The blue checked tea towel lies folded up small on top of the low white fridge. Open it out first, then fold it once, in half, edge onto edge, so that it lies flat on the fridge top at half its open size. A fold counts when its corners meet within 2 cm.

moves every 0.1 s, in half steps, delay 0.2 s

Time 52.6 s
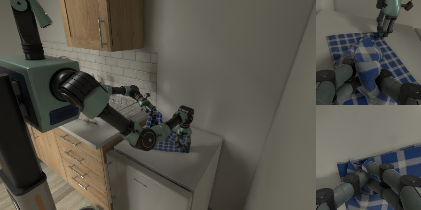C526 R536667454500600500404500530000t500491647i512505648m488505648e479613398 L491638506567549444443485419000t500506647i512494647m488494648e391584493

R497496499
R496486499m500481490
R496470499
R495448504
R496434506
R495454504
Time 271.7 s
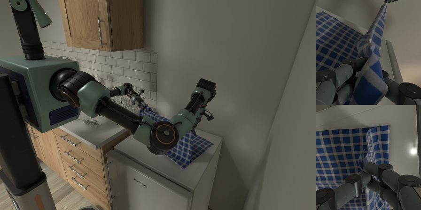C526 R541619430489598517426503433000t500495645i512504648m488504647e498588363 L477628500562538431446457428000t500501644i512494648m488496647e383601486

hold
hold
hold
hold
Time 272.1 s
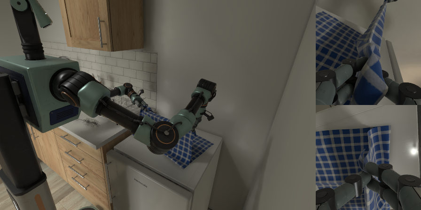C526 R542619430489598517426503433000t500495645i512504648m488504647e498588364 L477628501562538431446457428000t500501644i512494648m488496647e383601486

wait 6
R504504507500500487500 L504502505495492510500
R512512515500502477500 L511508513490482520500
R513518519501500472500 L514510516487478524500
R513520519499500473500 L514508516487476524500
R515520518500500477500 L514508516487476524500
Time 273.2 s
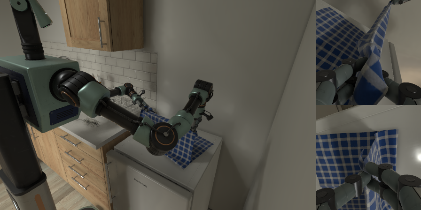C526 R544621433499599517426511434000t500495645i512504648m488504647e498589364 L479629502563541434456449426000t500501644i512494648m488496647e383601487

R515518518501502478500 L512510517487478524500
R514518516502502480500 L512510517486478522500
R514518516502502482500 L512510517488476521500
R514520516503504484500 L512510515488474521500
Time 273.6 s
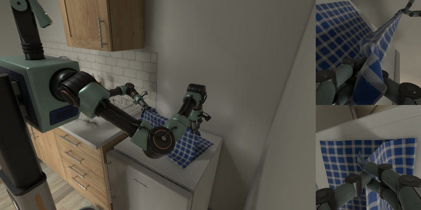C526 R548626437515597517428523434000t500495645i512504648m488504647e495594365 L483632506566546440478436427000t500501644i512494648m488497647e385598488

R516520516503504484500 L512512515488474519500
R515522514505502484500 L512512515488476519500
R514522516506502485500 L512512515488474519500
R514520516506504487500 L512512515488474519500
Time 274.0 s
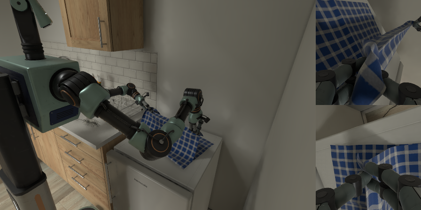C526 R552630441526595519430532436000t500495645i512504648m488504647e493599367 L487635510569551448502427431000t500501644i512493648m488497647e386597488

R513520514506504487500 L509512514487476517500
R506512506 L503504509493486511500
L497500503498494505500
L496496499
